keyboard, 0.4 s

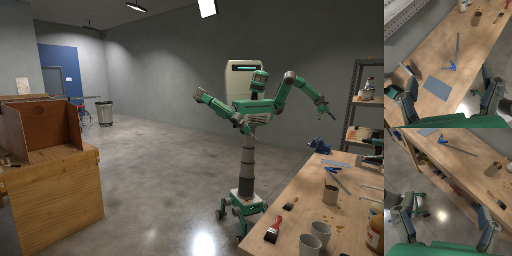R 482 462 1529, 70 71 -7, -10 0 -100, 116. L 1136 359 1723, 2 72 -70, -100 -3 -6, 116. Base. Camera 756, 0 24 97, 100 0 0

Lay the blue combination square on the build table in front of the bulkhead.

L> a5 f83 s42 i1 e4 l1
